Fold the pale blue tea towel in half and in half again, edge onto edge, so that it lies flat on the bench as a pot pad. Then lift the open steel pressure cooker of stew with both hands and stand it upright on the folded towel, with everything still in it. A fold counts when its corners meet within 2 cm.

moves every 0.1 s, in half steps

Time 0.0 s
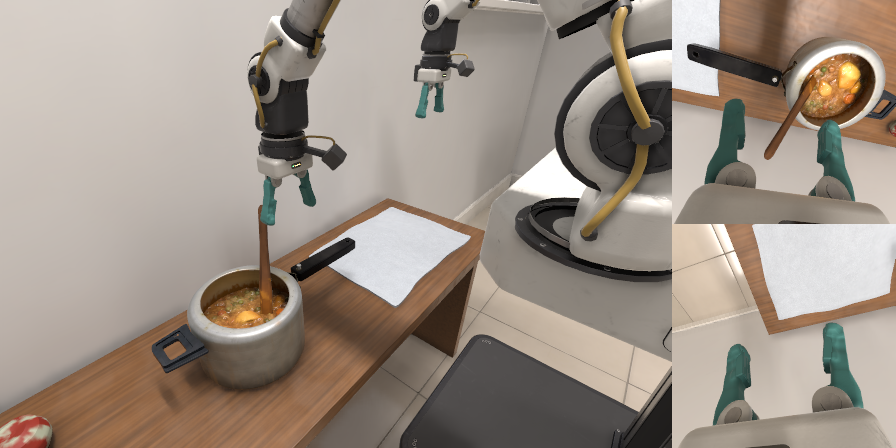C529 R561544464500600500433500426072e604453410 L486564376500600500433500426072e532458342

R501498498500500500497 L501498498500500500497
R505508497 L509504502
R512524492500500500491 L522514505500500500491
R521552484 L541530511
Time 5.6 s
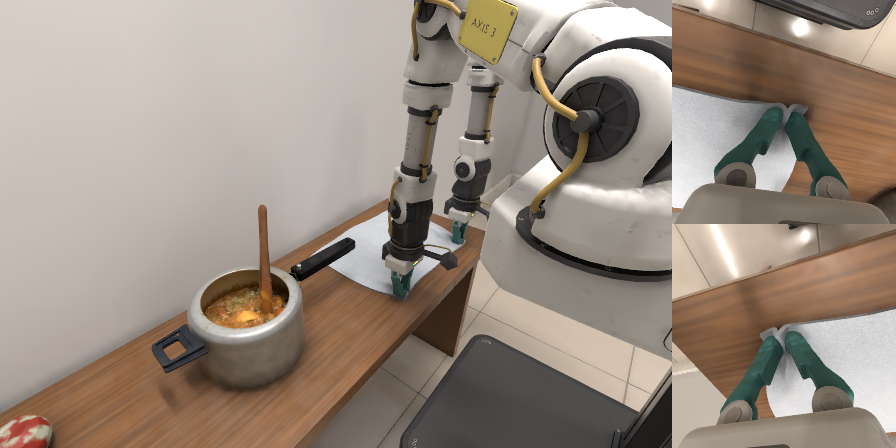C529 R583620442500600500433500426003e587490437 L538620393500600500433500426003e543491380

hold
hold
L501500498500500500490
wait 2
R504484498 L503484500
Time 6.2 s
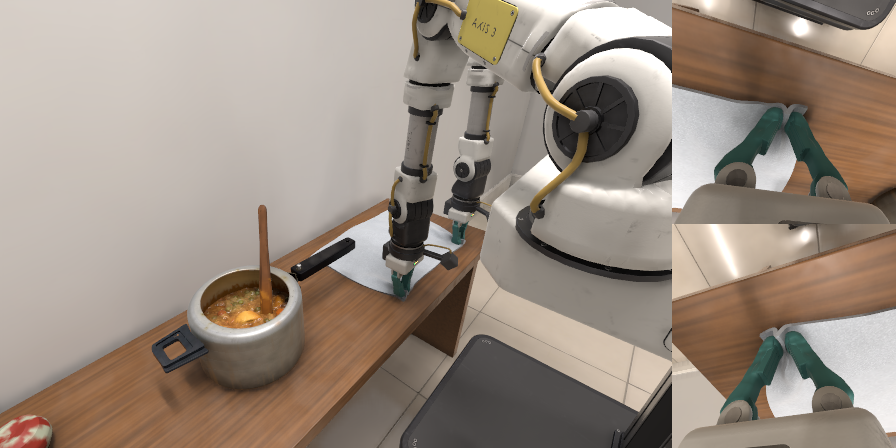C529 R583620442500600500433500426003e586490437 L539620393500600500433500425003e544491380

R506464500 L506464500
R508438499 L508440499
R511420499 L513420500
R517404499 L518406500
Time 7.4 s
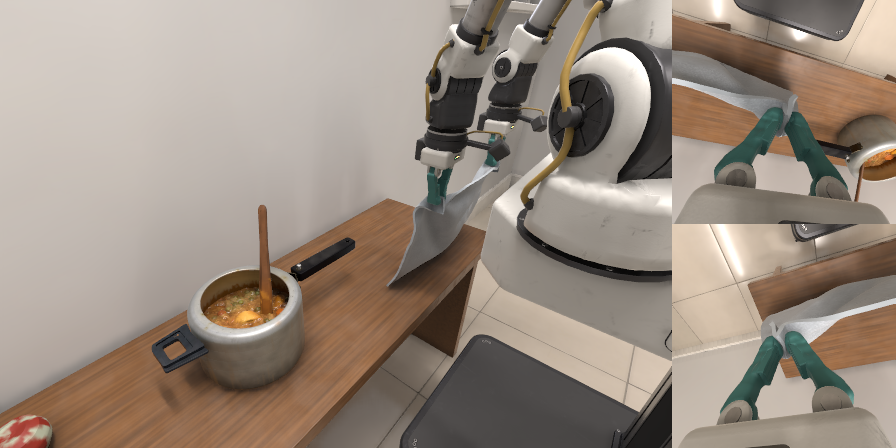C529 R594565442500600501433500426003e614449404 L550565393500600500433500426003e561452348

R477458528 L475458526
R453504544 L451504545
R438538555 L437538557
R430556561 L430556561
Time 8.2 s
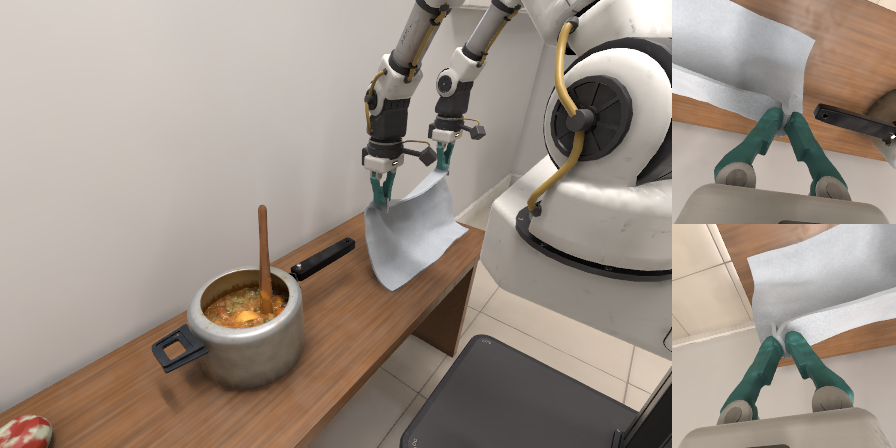C529 R571578464501600499433500426003e599462423 L527578415500600499433499425003e550466366

R430556561 L430556561
R434556557 L434556557
R443558549 L443558549
R470562527 L470564527
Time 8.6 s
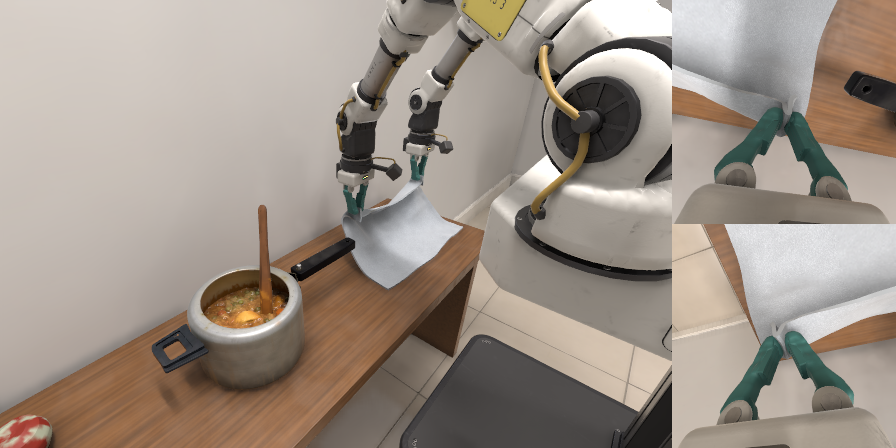C529 R559590475501600499433500426003e591477432 L514590426500600499433499425003e542482375

R497568503 L497570503
R525570479 L525570479
R542566465 L542566465
R554556457 L554556457
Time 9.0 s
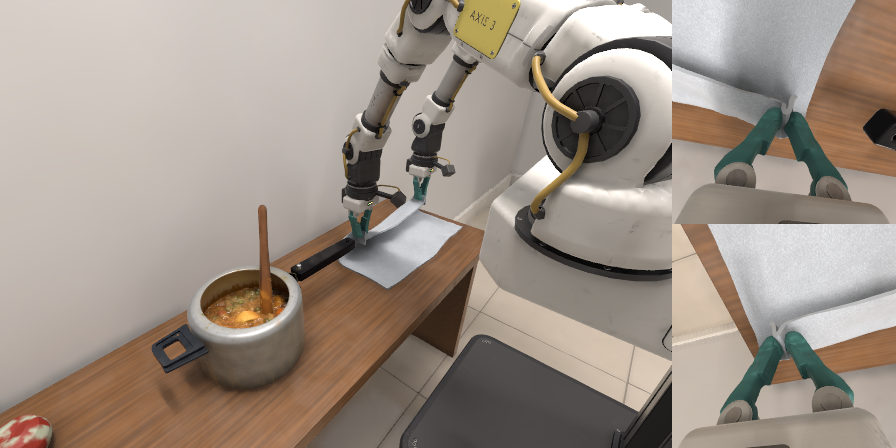C529 R564604471500600500433500426003e589485436 L519604421500600500433499425003e541489379

R559544455 L559546455
R551530462 L552530460
R539518470 L540520468
R520508483 L520508483
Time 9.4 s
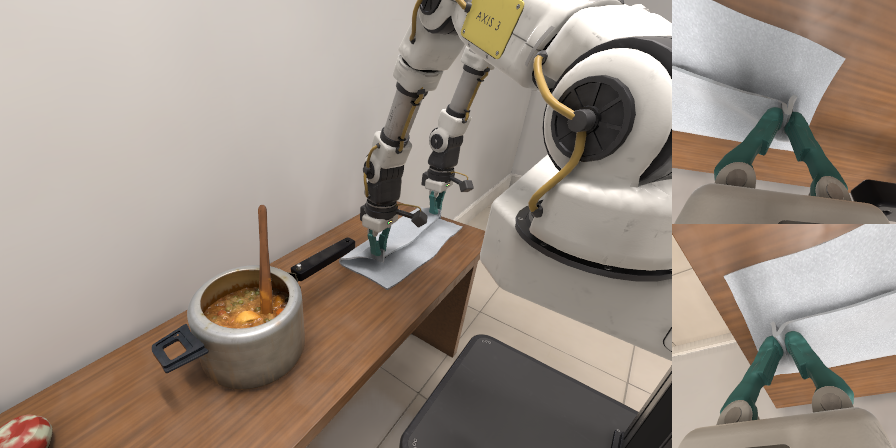C529 R573610464500600500433500426003e590486438 L529610415500600500433500426003e545489380

hold
hold
L500498500
hold
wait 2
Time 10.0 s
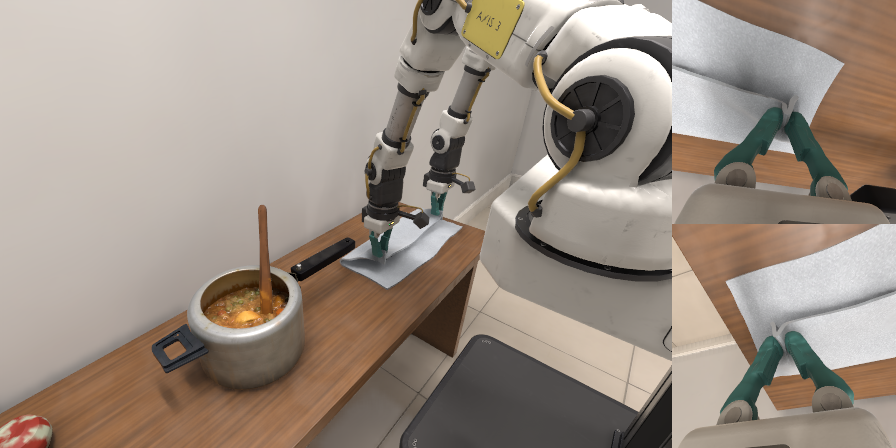C529 R574610464500600500433500426003e591486438 L529610414500600500433500426003e545489380

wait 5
R507500488499500502500 L504502493501502498500
R515504476497500503500 L509506484504502498500
R525510461496502505500 L513512472505502497500
R530518452495502503500 L518516466507502495500
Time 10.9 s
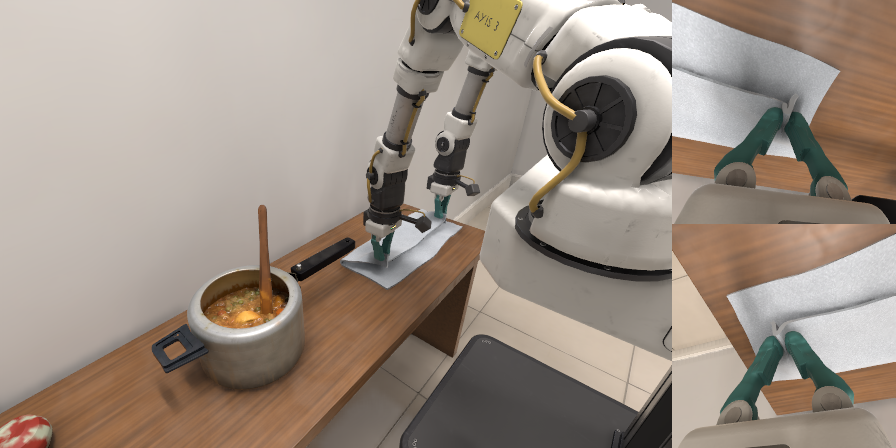C529 R576611460498600499433498426003e592485439 L530612412501600502432502426003e544489379

R527526455495502503500 L514524470
R519532469 L510530479503500497500
R510528485 L505530488
R505522494500500500507 L501524493501500498510
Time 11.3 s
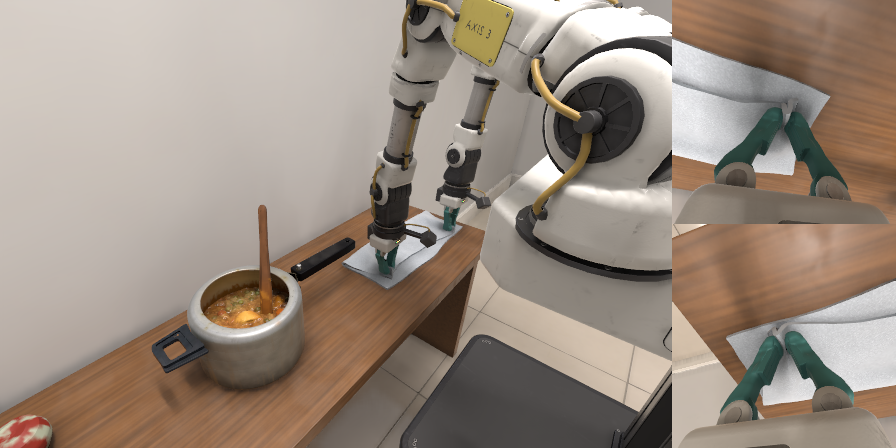C529 R580617453497600496432495427003e594489442 L532617407503600504432505427003e540492379

R504510501 L498512496501500498508
R506504505500500500516 L495504493500500500516
R506500508 L494500492500500500500
R508498506500500500508 L493500489500500500515
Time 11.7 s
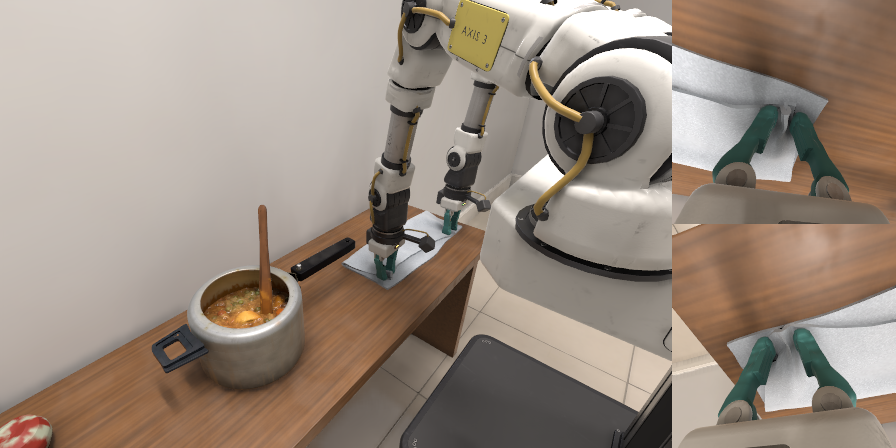C529 R581619454497600496432495427019e595491443 L532619406503600504432505427017e539493379

R508498506 L492498491
R508498506502500501509 L492498491500500500508
R506500508 L492498491
R508498506500500500500 L494500492
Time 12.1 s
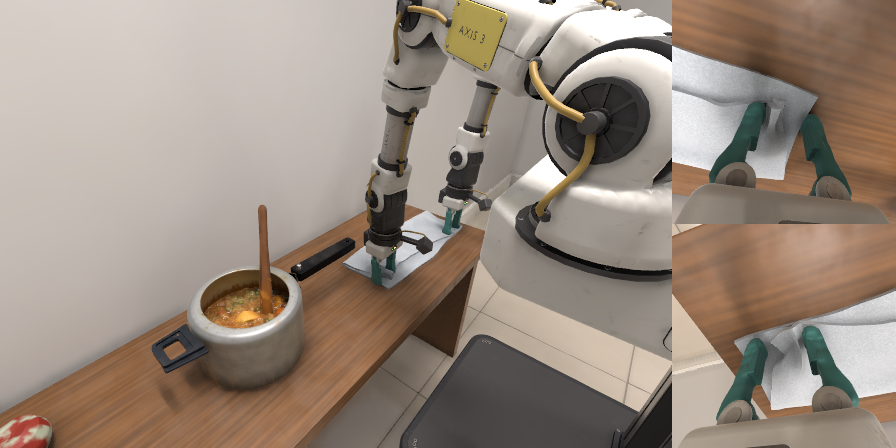C529 R583619456496600496432495427036e596491444 L530619405504600504432505427036e537493379

R505498504 L495500493
hold
hold
hold
hold
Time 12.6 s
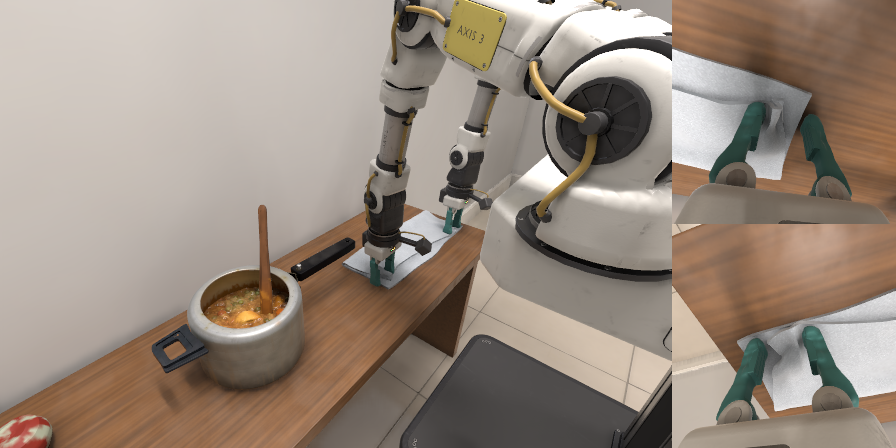C529 R583619456497600496432495427036e597491444 L530619404504600504432505427036e537493378

R501488498 L500488500
R500476497 L500474497
R494462495 L499454489500504500500
R486454491 L495438478499508502500
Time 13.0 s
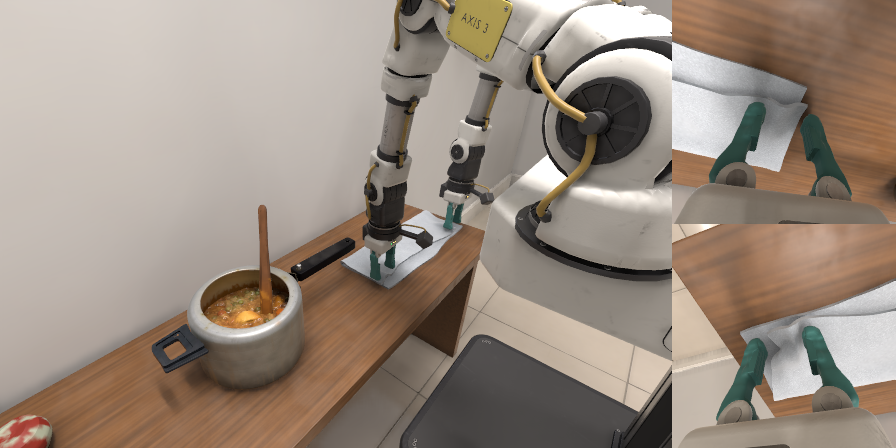C529 R583614456497600496432495427036e597487442 L530613403504600504431505428036e537489377

R476456482501500498500 L492428460497514503500
R467466475 L488424440496520505500
R458476470501500498500 L484426429496524505500
R455480467501500498500 L476428425496528505505
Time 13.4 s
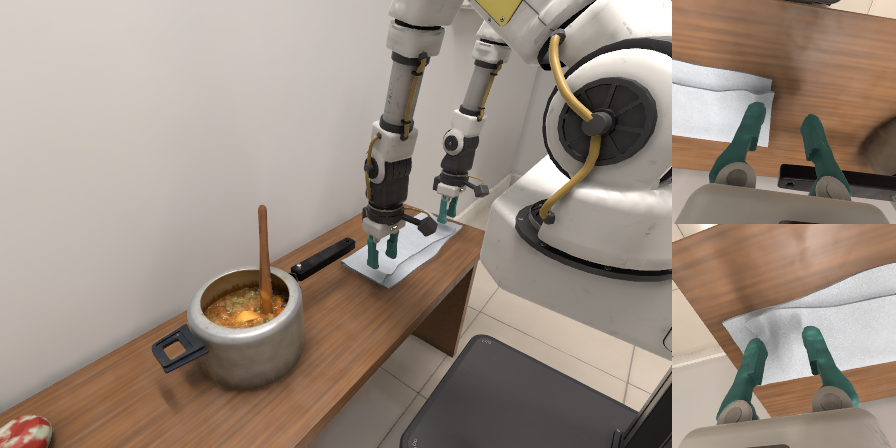C529 R576608451497600497432496427036e593481437 L527598392501600502422502438036e538474369

R450486466 L462440424496530502500
R448494462501500498500 L448452422497532500509
R444502461503500497500 L438462422497532500500
R444504461 L432466422499534502512
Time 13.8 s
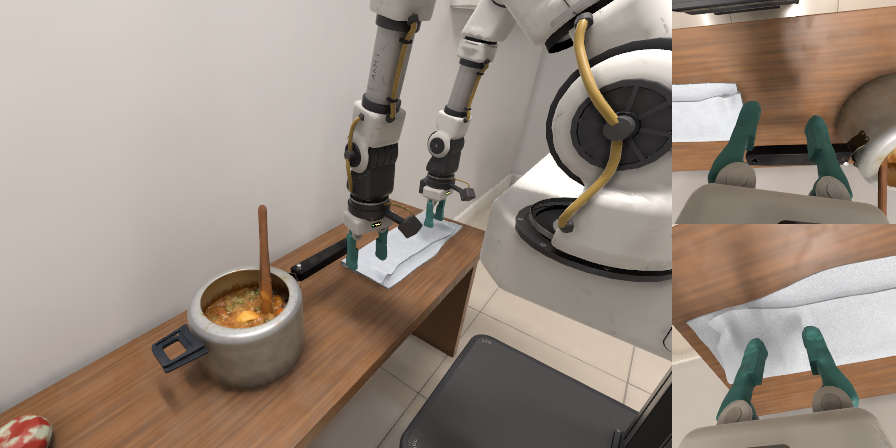C529 R565607444499600498432498427036e584480429 L516589377500600500410500456048e534464355

R446504462504500498500 L432466422500534500500
R448504462 L435468425500532500500
R456502468 L446474439499526502500
R471500478 L464482459497518500500
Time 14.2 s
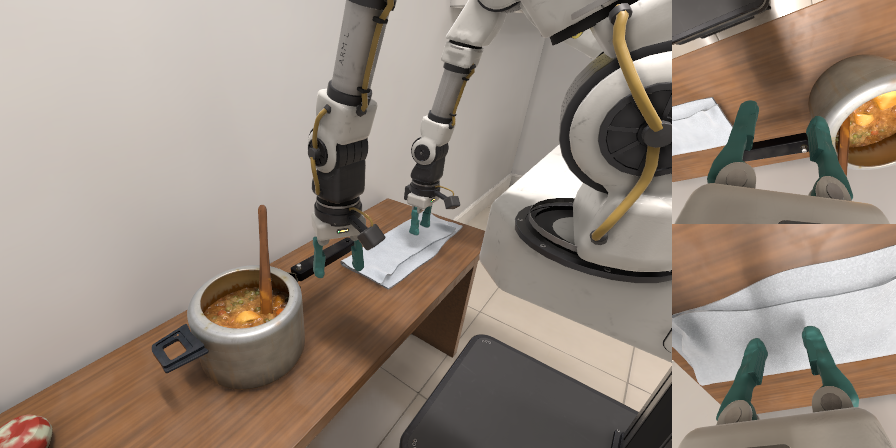C529 R555608437500600500432500427036e576482422 L505584364500600501403500475049e528460341

R486500488500500500500 L481490479
R495500496
hold
hold
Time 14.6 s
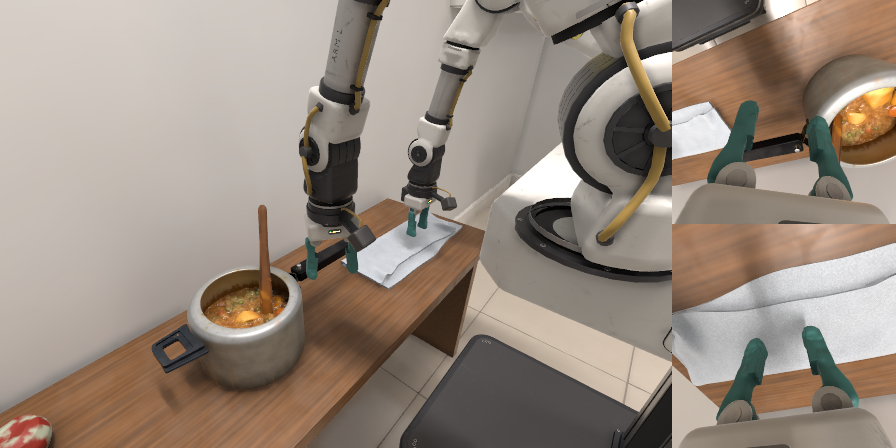C529 R554608436500600500432500427036e574482420 L503583362500600500403500477049e527460339

hold
L501498498
R501500498
R503512500
R506526502
R507542504
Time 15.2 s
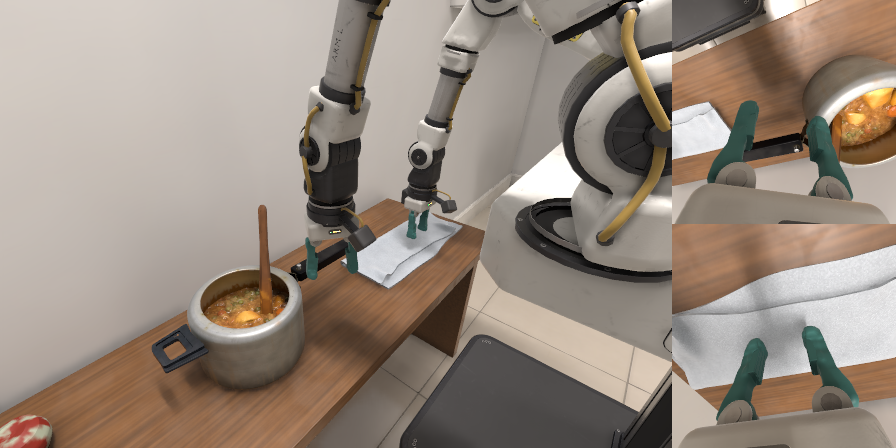C529 R555611437500600500432500427036e574484421 L503583362500600500403500477049e527460339

R506550502
R504540501
R502526501
hold
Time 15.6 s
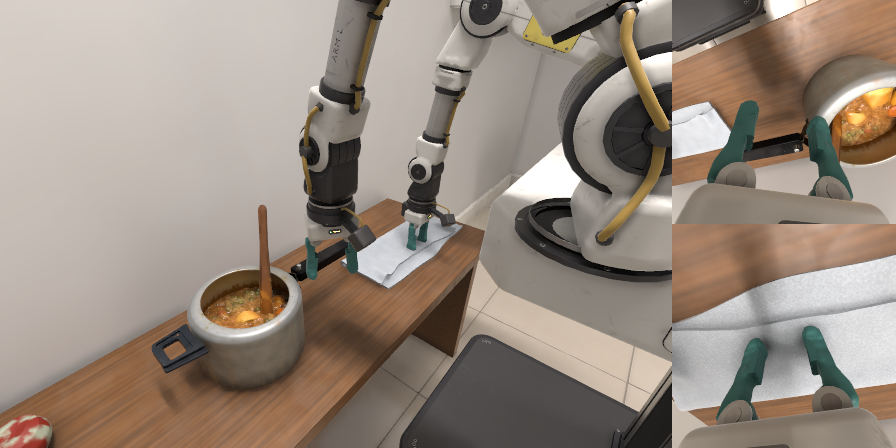C529 R555619437500600500432500427036e572491424 L503583362500600500403500477049e527460339

R500502500500500500497
hold
R502502501500500500490
R503502500502500501490
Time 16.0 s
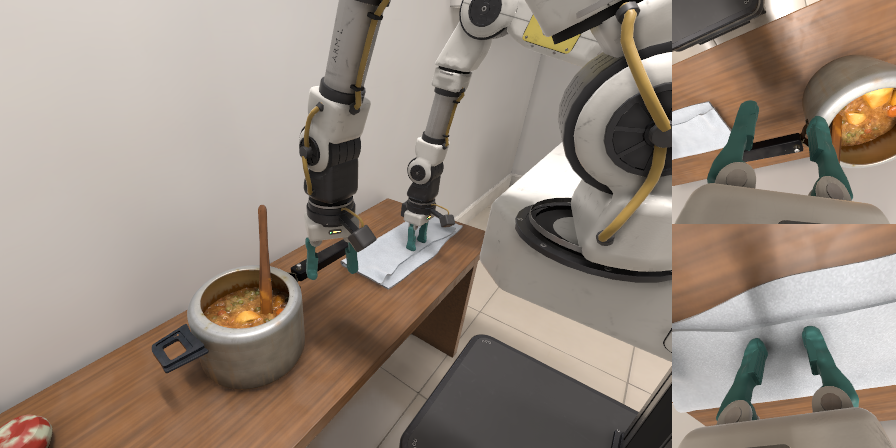C529 R555619437500600500432500427036e572492424 L503583362500600500403500477049e527460339

R501502498502500501490
R503500497500500500497
hold
hold
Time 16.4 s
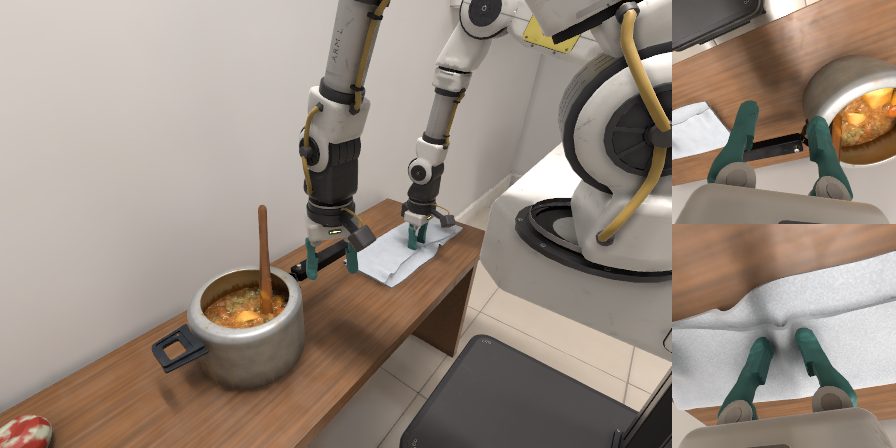C529 R555619437500600500432500427023e572492424 L503583362500600500403500477049e527460339

R503502500500500500490
R502502501
R500500500500500500493
hold
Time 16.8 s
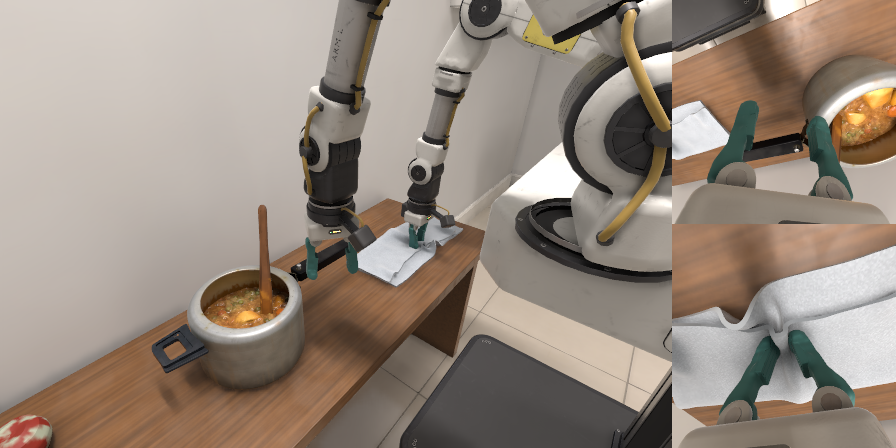C529 R555619437500600500432500427008e572492424 L503583362500600500403500477049e527460339

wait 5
R504500498
hold
hold
hold
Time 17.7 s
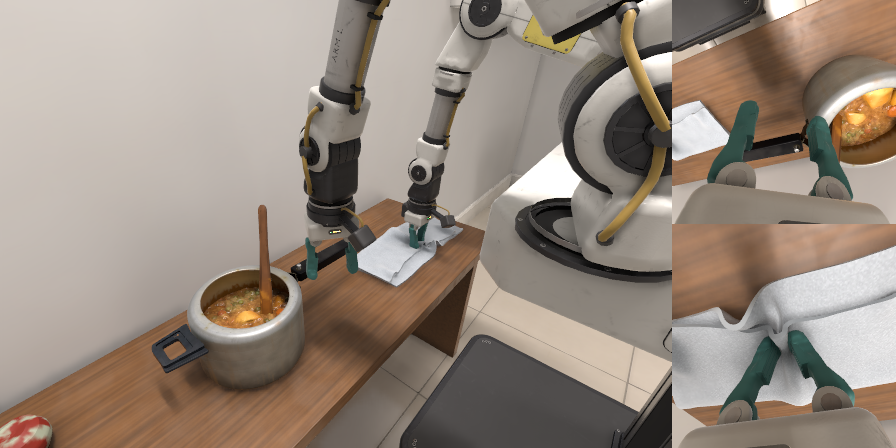C529 R555619437500600500432500427008e572492424 L503583362500600500403500477049e527460339

R504484501 L494498492502504501500
R507466504500498500500 L483498483500510503500
R509442508 L469498469499516504500
R515426510 L459498458496520505500
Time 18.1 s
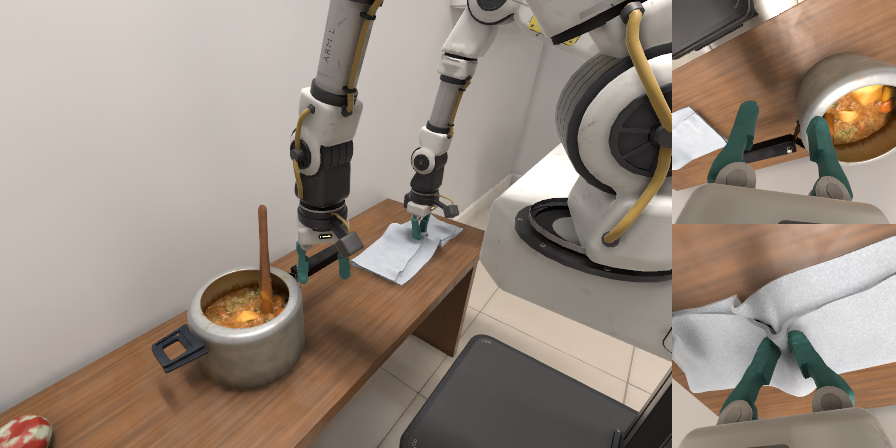C529 R556613438500600500433500426008e574486423 L500583359499600500401499483049e526460337

R525418521 L455498451496522507500
R537416531 L452498449496522507500
R545416540 L453498450496522507500
R551414545 L450498450495522506500
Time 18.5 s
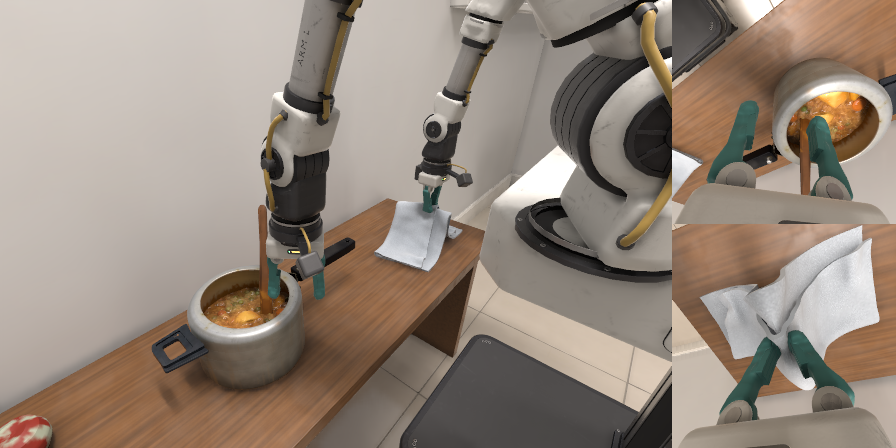C529 R564595444499600500433500426008e584472422 L489583348494600498400494500049e523461332

R555414546 L452498452496524507500
R554418545 L452498452496524507500
R547422540 L452498452496522507500
R535432530 L453498450496522507500
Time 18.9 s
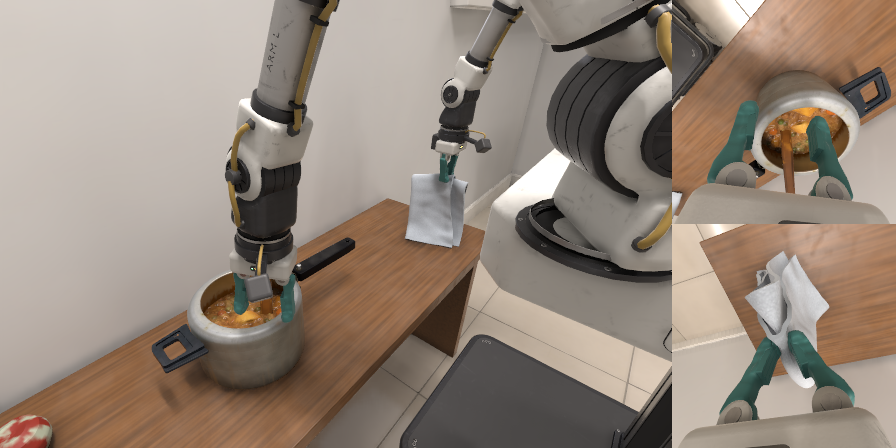C529 R573579453499600500433500426008e597461420 L479583338489599497402490517049e520462326

R509462505 L452498449496522507500
R484498479 L450498450496522507500
R462526455 L450498450496524507500
R450536442 L452498452495524509500
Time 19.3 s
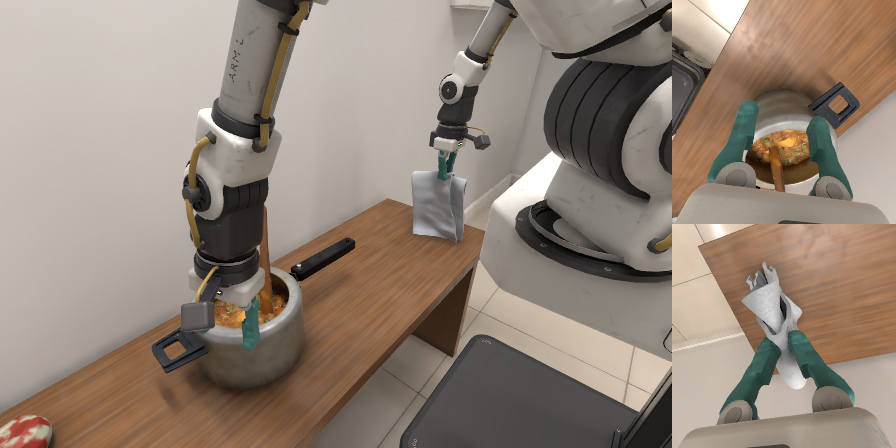C529 R569579448500600500433500426008e597460417 L469583329484599497406486533049e517464320

R443534434500498500500 L453498450495522509500
R440530431 L453498450496522507500
R440532431 L450498450496524507500
R442540433 L452496452496524507500
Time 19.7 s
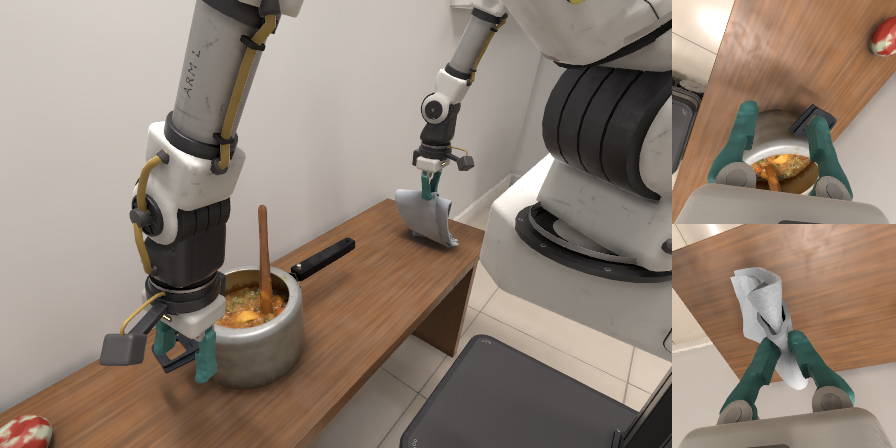C529 R558586435501600500433500426008e587464414 L459583319479598497414483547049e515467312

R443550434 L452496452496522507500
R443560437 L453496453496520507500
R445564438 L463498463498518506500
R443566437 L475498474499512504500
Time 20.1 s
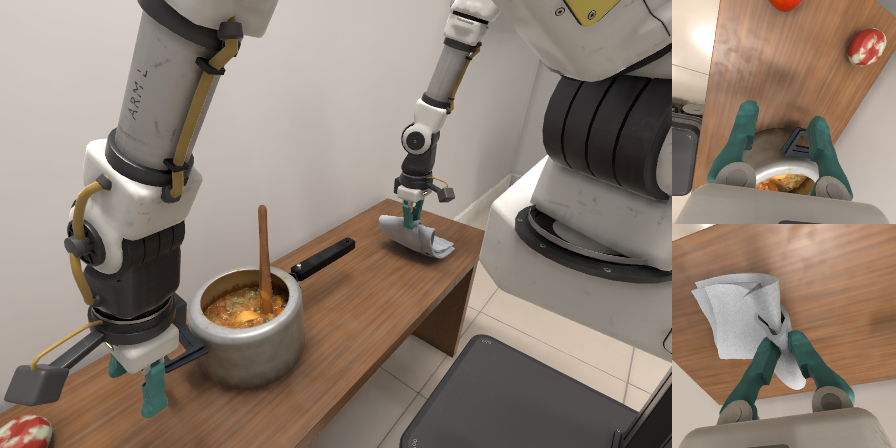C529 R546599422501600500433501426008e574473409 L451583311475597498422481559049e513471304

R443566437 L490498487499506502500
R446566437
R448560441
R454550446
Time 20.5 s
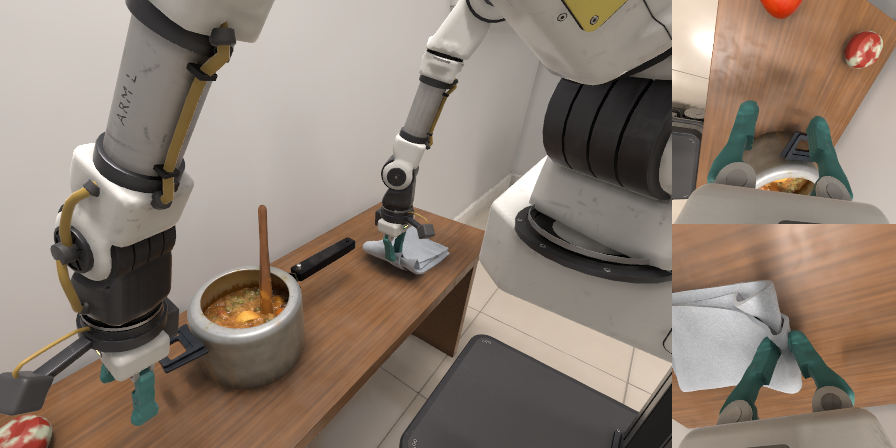C529 R535612410501600500433501426008e564486401 L450583309475597498423481560049e513472303

R462536458
R475522471
R486510486
hold
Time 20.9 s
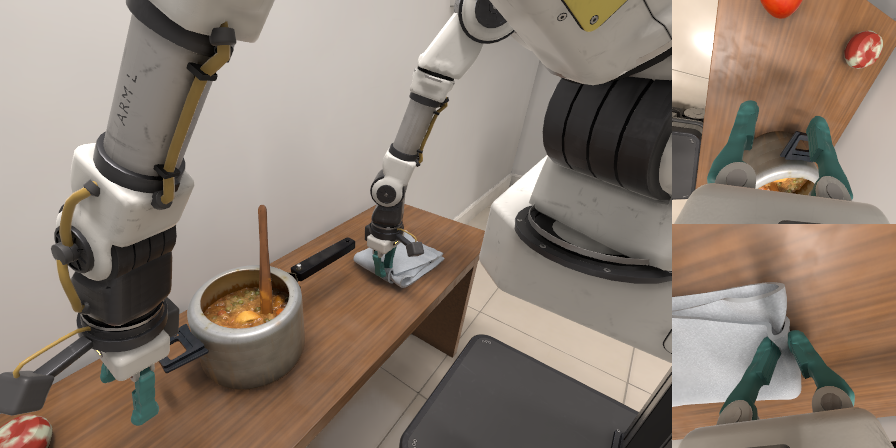C529 R530616404500600500433500426008e560492396 L450583309475597498422481560049e513472303

hold
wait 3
R503498503
L503496503
hold
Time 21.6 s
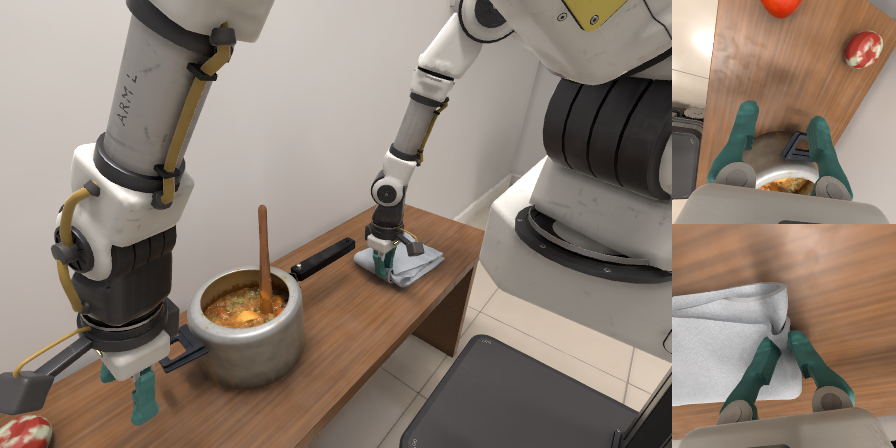C529 R530616405500600500433500426008e560492397 L450583309475597498422481560049e513472303

hold
L501498498
hold
R503500500500500500524 L510498506
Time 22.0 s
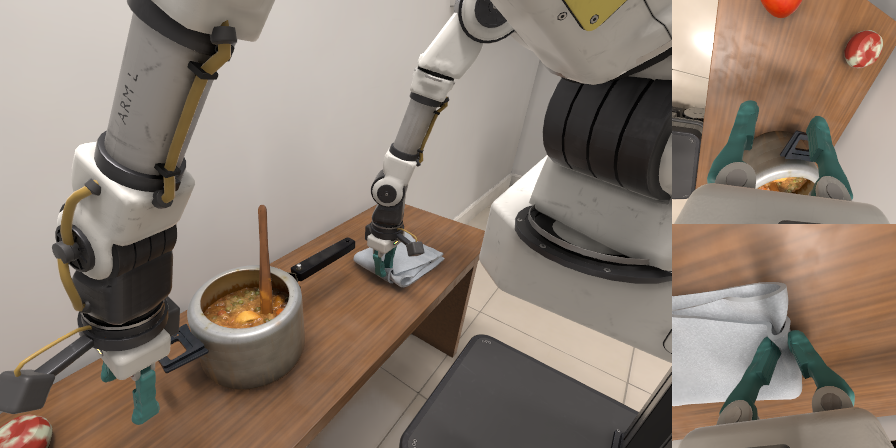C529 R530616405500600500433500426008e560492397 L450583310475597498422481560049e513472303

L524498518501502498500
R502494501 L546496539503502497496
R500482500 L569498558502504494500
R506470502 L586498572502504491493
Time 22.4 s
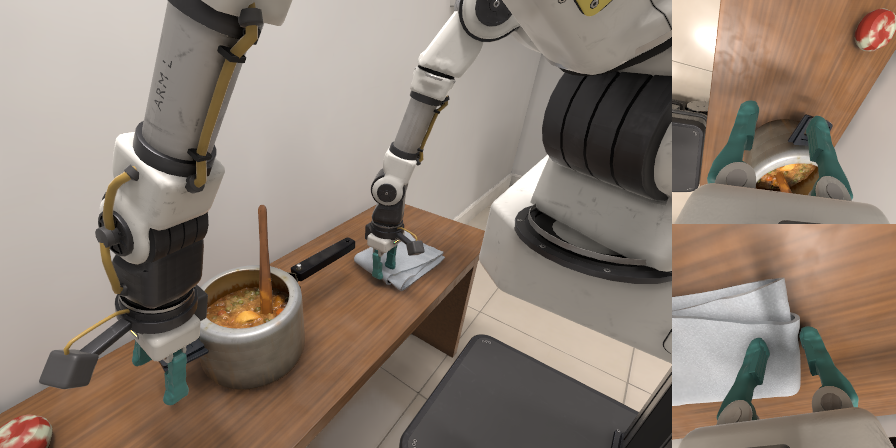C529 R530615405500600500433500426032e561491397 L458583316477597499423482561045e515468307

R513458506499500502500 L593498576503504490500
R530460514496500505500 L593498576503504490496
R548470524493500505500 L593498576503504490500
R564486536492500506487 L593502578503504490496
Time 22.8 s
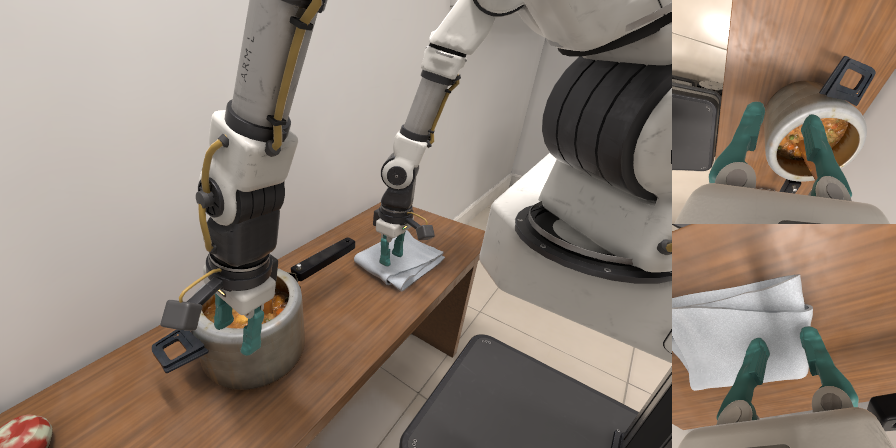C529 R534608407498600499433498426032e565483401 L473583329482598501424485563038e519462317

R572498539491500508500 L592506580505504488500
R573506540489500509476 L591514582504504485495
R572510539491500508500 L585520582504504485500
R563510534492500506468 L584524584506504484495
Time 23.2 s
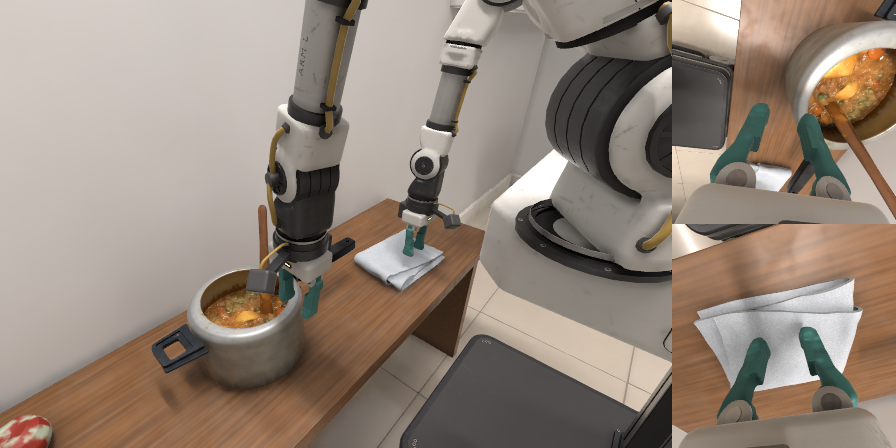C529 R549609415492599492434489426022e573481418 L493585347491599505424490564029e522461327

R550508524493500505500 L585524585506504484500
R530506514495500503500 L584524584506504484495
R513502506 L584524584506502484500
L582526582504502485495
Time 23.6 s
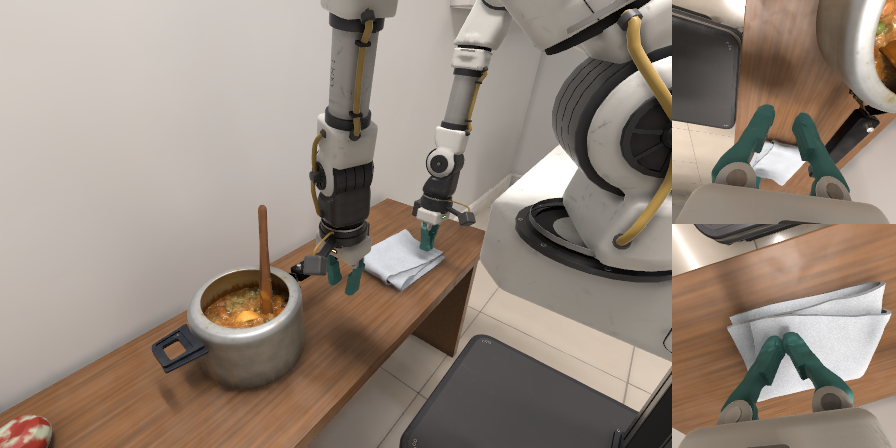C529 R556610419490599488434484427000e579482427 L509590364502600508425496566019e521464337

L578526581506502487500
L575530579505502488496
L569534574505502491500
L561536570505502494500
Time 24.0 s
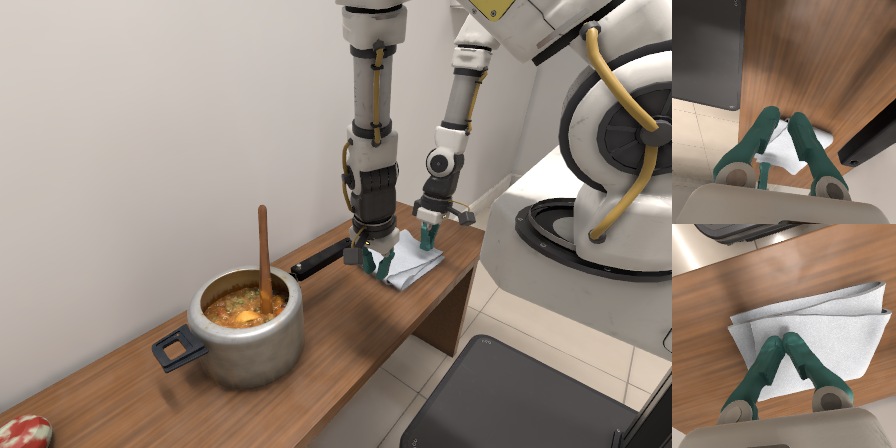C529 R556610419490599488434484427000e579482426 L524597379510599510426500567009e521470350

L559540570507500495500
L556540568507500495496
L556540568505500497500
L549534560505500497500
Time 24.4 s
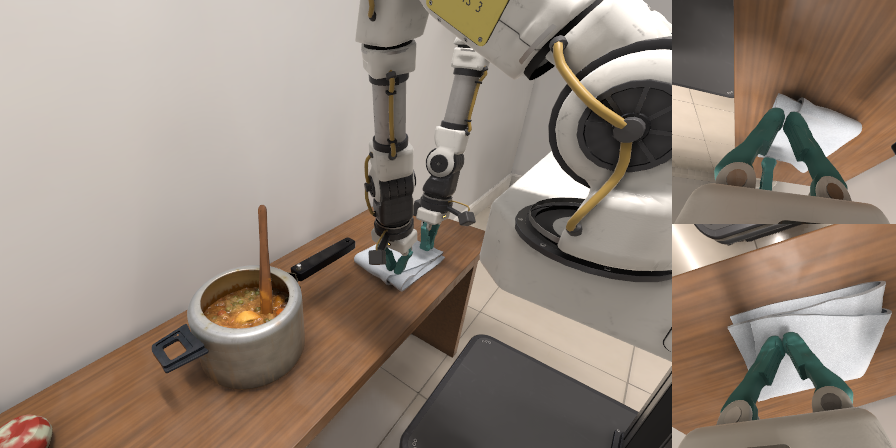C529 R556610419490599488434484427000e579482426 L534604391513598513426501567001e525479363

L538524545
L522514526
L509504511
hold
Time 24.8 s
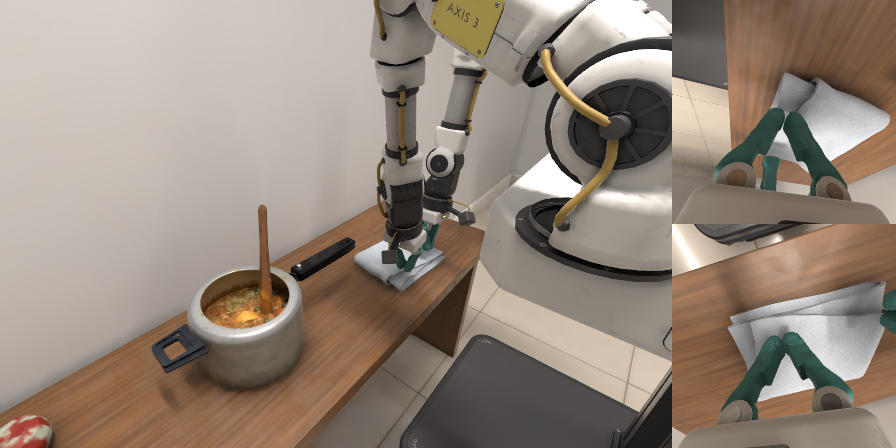C529 R556610419490599488434484427000e579482426 L541609399514598515426501567001e528483369

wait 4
L498500499
hold
hold
hold
